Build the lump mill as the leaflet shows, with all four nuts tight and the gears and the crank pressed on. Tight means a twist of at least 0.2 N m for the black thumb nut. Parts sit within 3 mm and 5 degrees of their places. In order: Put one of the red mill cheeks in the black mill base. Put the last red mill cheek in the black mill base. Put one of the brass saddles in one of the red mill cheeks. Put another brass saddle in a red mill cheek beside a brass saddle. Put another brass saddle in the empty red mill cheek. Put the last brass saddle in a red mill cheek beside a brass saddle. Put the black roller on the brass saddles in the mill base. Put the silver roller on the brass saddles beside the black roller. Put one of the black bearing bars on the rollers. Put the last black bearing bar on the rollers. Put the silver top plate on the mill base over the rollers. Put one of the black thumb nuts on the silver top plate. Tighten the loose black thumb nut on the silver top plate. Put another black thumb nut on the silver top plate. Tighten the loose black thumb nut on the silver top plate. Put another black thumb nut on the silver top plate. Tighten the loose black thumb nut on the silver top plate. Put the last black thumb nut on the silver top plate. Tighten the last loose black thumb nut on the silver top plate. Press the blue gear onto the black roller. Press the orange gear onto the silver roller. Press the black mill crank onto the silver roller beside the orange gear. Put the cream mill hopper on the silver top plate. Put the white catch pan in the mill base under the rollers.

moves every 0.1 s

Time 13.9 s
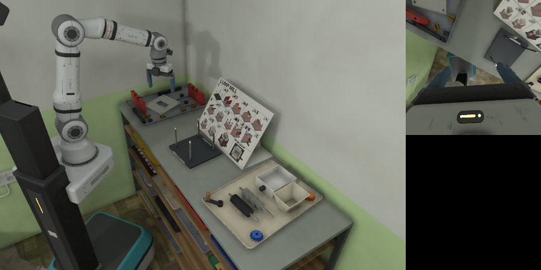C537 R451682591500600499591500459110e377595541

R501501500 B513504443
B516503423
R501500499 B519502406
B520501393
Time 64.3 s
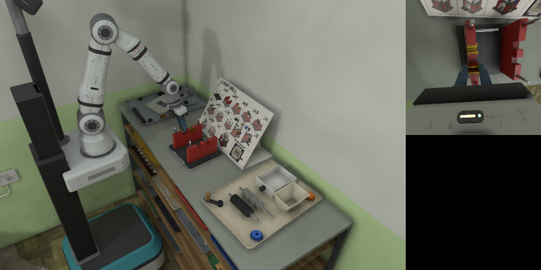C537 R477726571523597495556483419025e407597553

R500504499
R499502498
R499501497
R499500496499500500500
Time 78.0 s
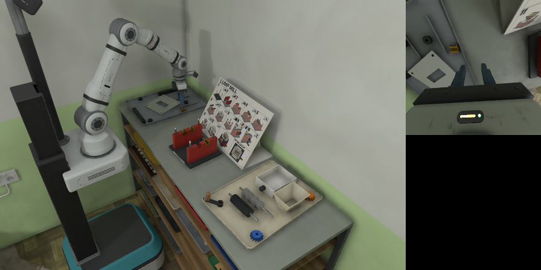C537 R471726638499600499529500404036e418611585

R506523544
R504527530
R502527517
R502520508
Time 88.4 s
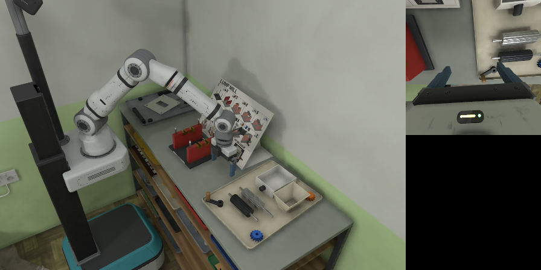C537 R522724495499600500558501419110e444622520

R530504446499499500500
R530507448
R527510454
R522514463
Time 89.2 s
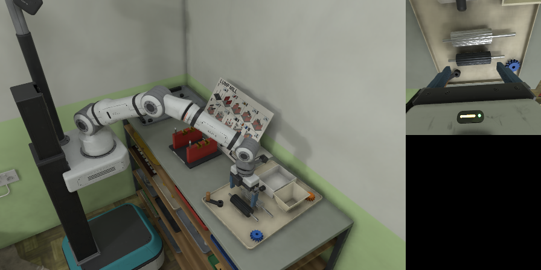C537 R538733465499600500559500419110e458648503

hold
hold
R500512501
R501525501
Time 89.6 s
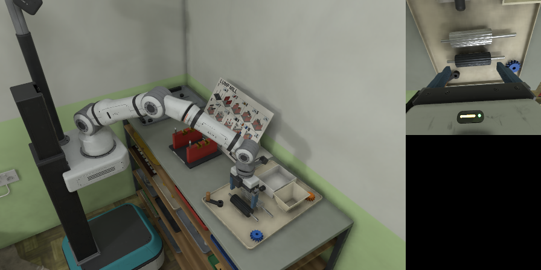C537 R538737466499600499559500419110e458649503

R501530501
R501524500
R499514500
hold
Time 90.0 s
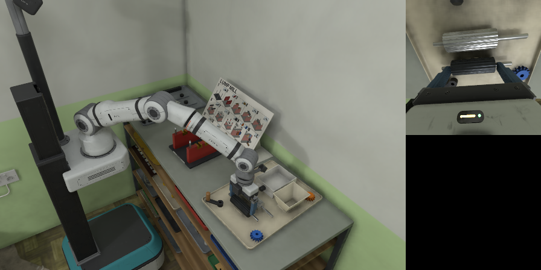C537 R539745466499600499559500419110e460653502

hold
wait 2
R500499500500500500460
R500499500500500500460
R500500500500500500460
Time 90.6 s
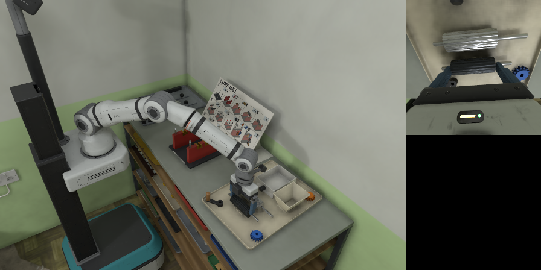C537 R539745466499600499559500419102e460653502

R500500500500500500460
R500499500500500500490
R500492500500500500490
R500482500500500500490
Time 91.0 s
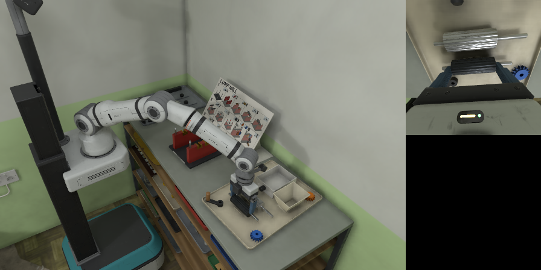C537 R539744466499600499559500419102e460653503

R500471500
R500466500
R500470499
R500478500
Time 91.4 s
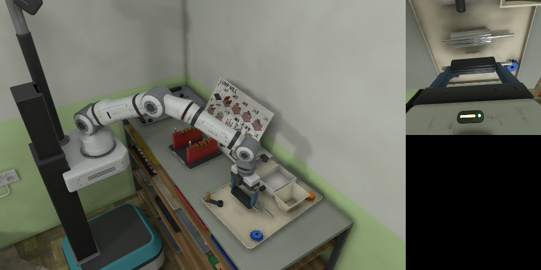C537 R539732465499600499559500419102e458648503

R500489500
hold
hold
hold
R498487503
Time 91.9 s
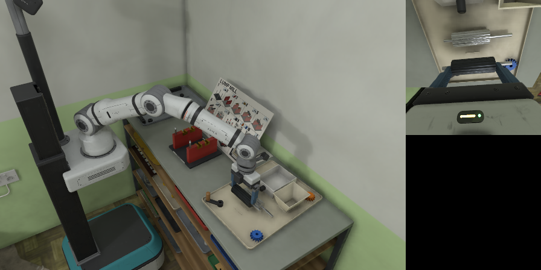C537 R539730466499600499559500419102e458647504

R496475508
R489466522
R482467535
R477473547
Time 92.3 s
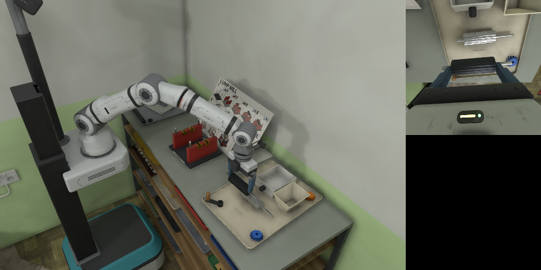C537 R535719474499600499559500419102e452635509

R475482554499500499500
R473491557
R472494559499501500500
R472496558499501500500
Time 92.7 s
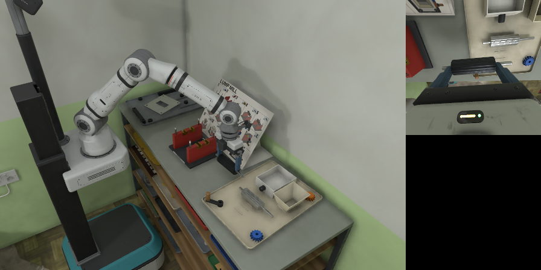C537 R524714497501600497558497419102e442618523

R472497558499501499500
R472498558499500499500
R473498558499500499500
R474499558499501500500
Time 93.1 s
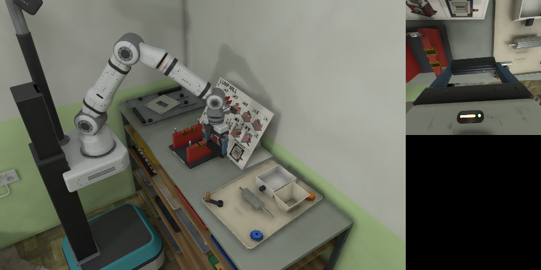C537 R513714522503600495558495418102e431608535

R474500558499501500500
R474500558499500499500
R474500557499500499500
R475502553
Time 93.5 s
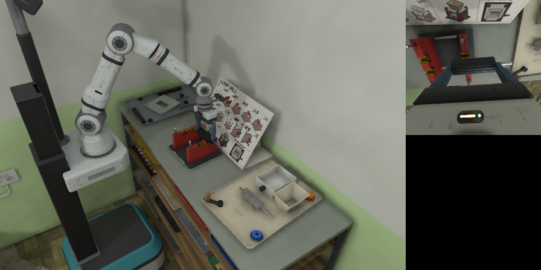C537 R502714546504600493557492418102e423603545

R478504546
R484506535
R489507524
R495505512
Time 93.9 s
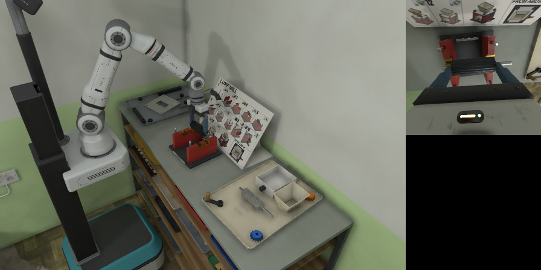C537 R495717562504600493557492418102e420602551

hold
hold
hold
R500504499500501500500
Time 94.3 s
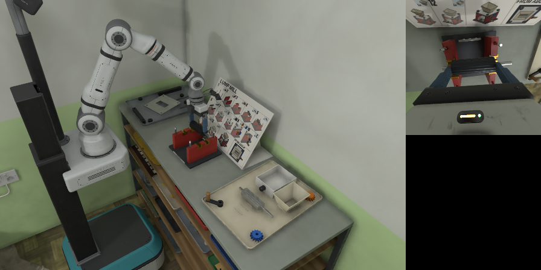C537 R495718563503600493557492418102e420602551

R499509498
R499509498
R500505500
R499502502
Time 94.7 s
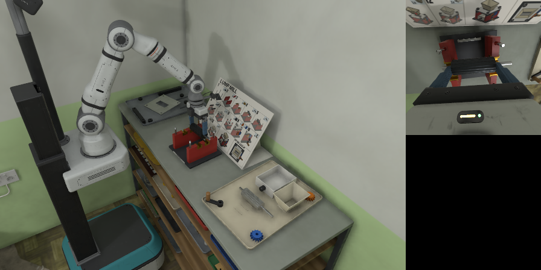C537 R495721562503600493556492417102e422603551

R498500503
R497499503
R498499502501500501500
R500501501502500502500
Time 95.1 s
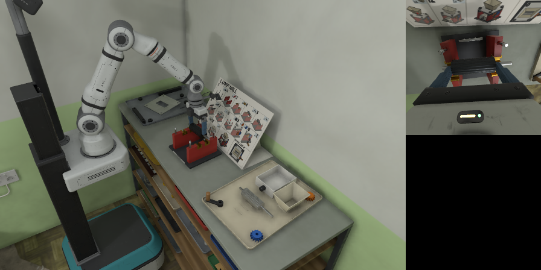C537 R494722563503600493556493417102e422603552

R501502500504500502500
R500504499504500502500
R500505498503500502500
R501507499502500502500
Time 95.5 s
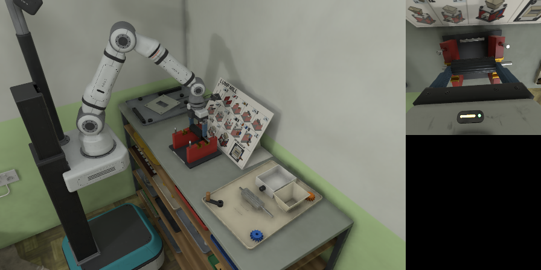C537 R494724563500600498556499417102e424604551

R501508499
R500509499
R500508499
hold
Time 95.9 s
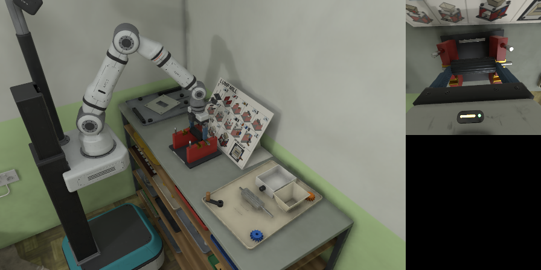C537 R495728563499600499556500417102e427606551

R500500500
hold
hold
R500501500500500500514
hold
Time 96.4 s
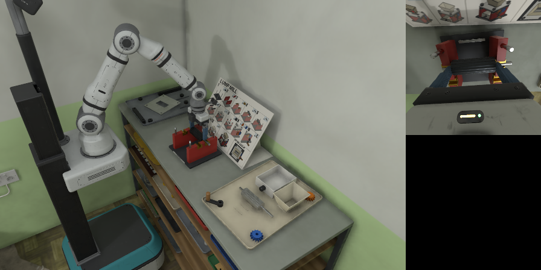C537 R495728563499600499556500417102e427606551

hold
hold
hold
hold
R500494499
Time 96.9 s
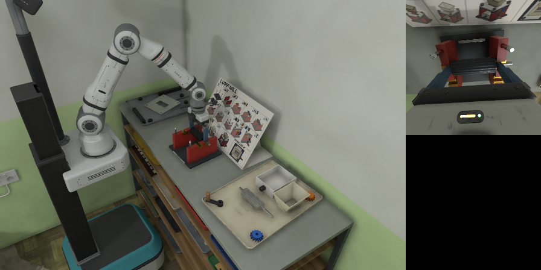C537 R495728563499600499556500417110e428606551

R500484499
R507481490
R517486474
R527493459
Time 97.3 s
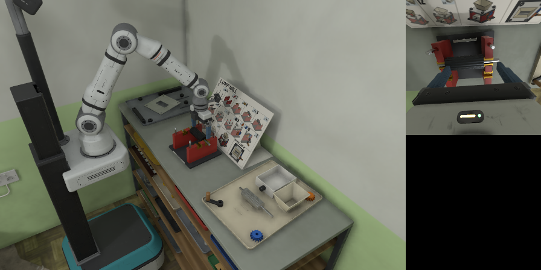C537 R499722555499600499556500417110e426605548

R533496450
R535498446
R537499445
R537500444500499499500
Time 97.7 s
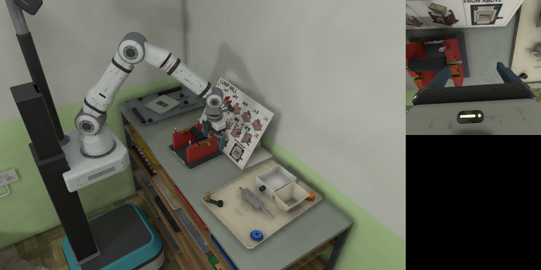C537 R514721533499600500557501418110e435611539

R536500444
R536500444499499500500
R537500444499499500500
R537501444
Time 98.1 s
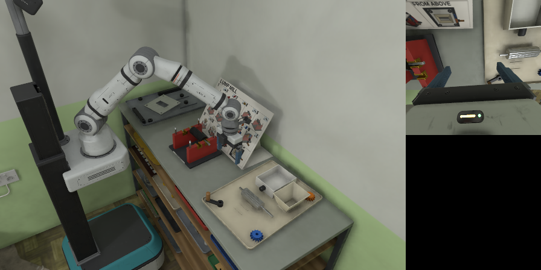C537 R529721509499600500558501419110e446621528

R536501444
R536503445
R535507446500499499500
R532512450
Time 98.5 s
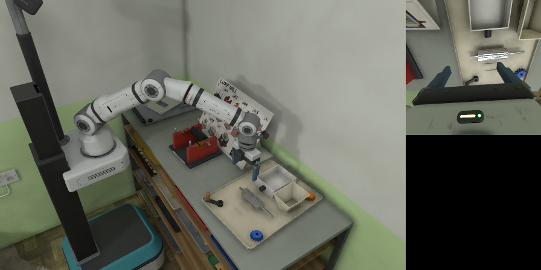C537 R543723486499600500559501419110e457638516

R527518458
R520522470
R513525482
R506519492
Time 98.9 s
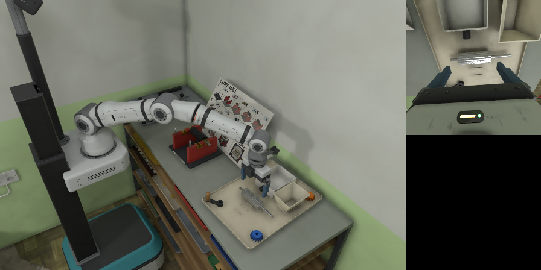C537 R551732475499600500559501419110e465658508

R502509497
hold
R500500500
hold
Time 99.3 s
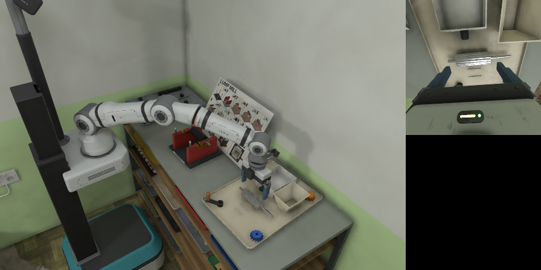C537 R551733474500600500559500419110e465660507

R500507501
R500519501
R500528501
R500528500
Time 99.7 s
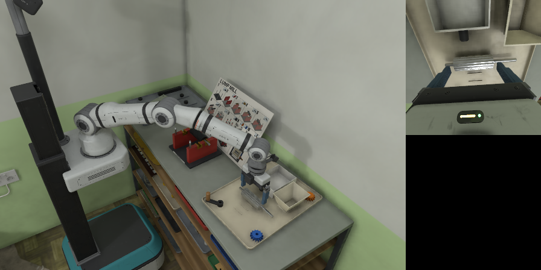C537 R551742475499600500559500419110e466662507

R500519500
R500509500
hold
hold
hold
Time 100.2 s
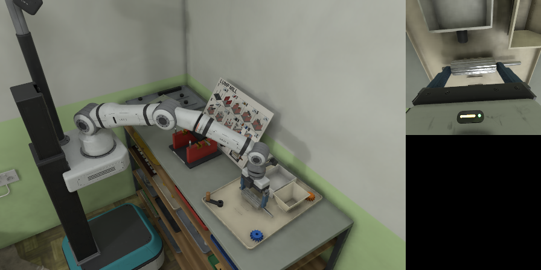C537 R551745475500600500559500419110e467664507

R500500500500500500460
R500500500500500500460
R500500500500500500460
R500499500500500500460
R500499500500500500490
R500499500500500500490
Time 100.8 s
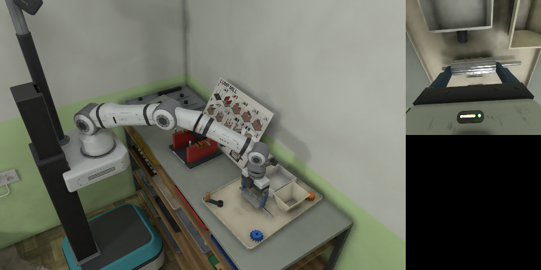C537 R551745475499600500559500419102e467665507

R500495500500500500490
R500487500
R500476500
R500469500
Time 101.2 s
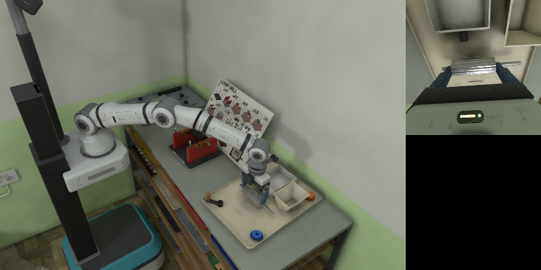C537 R551739475499600500559500419102e466663507

R499469499
R499474499
R499483499
hold
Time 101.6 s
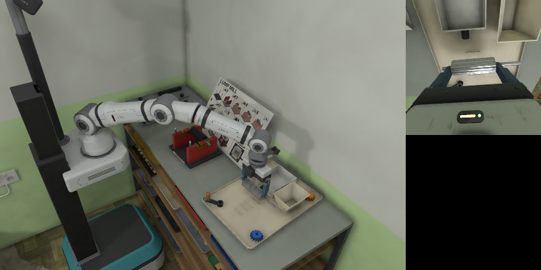C537 R551730474499600500559500419102e465659507

hold
hold
R500498501
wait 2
R500498500
hold
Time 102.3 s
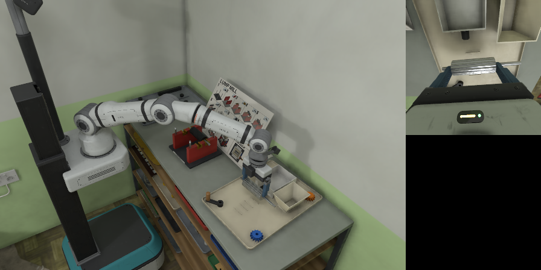C537 R551730475499600500559500419102e465659508

hold
hold
R496488503
R492476507
R483466518
